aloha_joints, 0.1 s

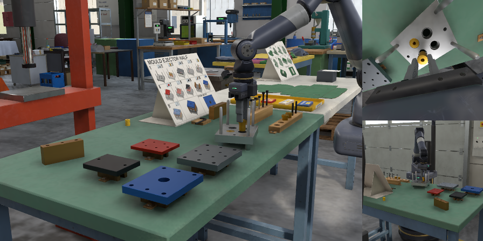R joints -41 41 79 0 61 47, 430 324 948, -1 -1 -100, -10 -100 1, 27. Torso joints 513. Base. Camera -66 1542 1252, 50 -83 -23, -86 -51 -1
[-0.718, 0.712, 1.375, 0.000, 1.063, 0.814, 0.25, 0.513, 0.000, 0.000, 0.000]

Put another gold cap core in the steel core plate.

[-0.718, 0.726, 1.382, 0.001, 1.042, 0.814, 0.16, 0.513, 0.000, 0.000, 0.000]
